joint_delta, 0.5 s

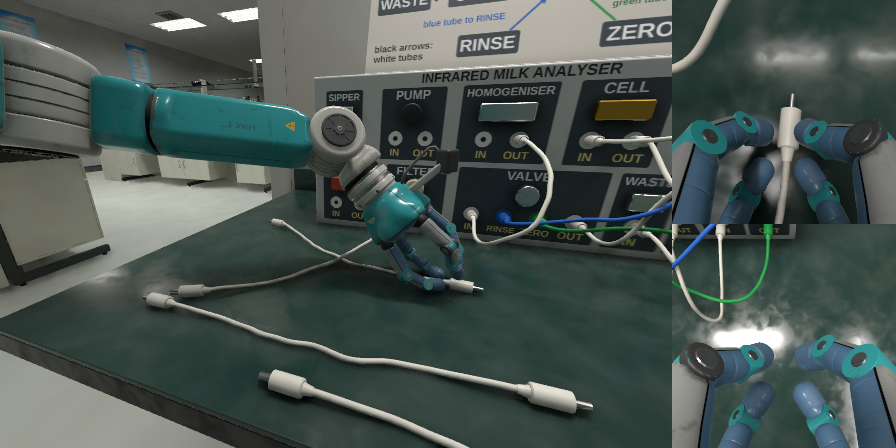R joints 80 102 -58 130 -95 70 9, 448 -368 230, 57 0 -82, -57 -71 -40, 22, tips 0 -18 123, 18 0 123, 0 18 123, -18 0 123. L joints 72 38 -71 85 -73 47 -89, 506 2 22, -1 -71 -71, -71 -49 50, 22, tips 0 18 123, 18 0 123, 0 -18 123, -18 0 123. Torso joints 340. Base. Head 19 19. Camera 166 30 192, 89 31 -33, 32 -95 0

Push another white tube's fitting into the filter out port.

R500500500500500500500501t500500500i500500500m500500500r500500500 L498479515466529542433499t500500500i500500500m500500500r500500500
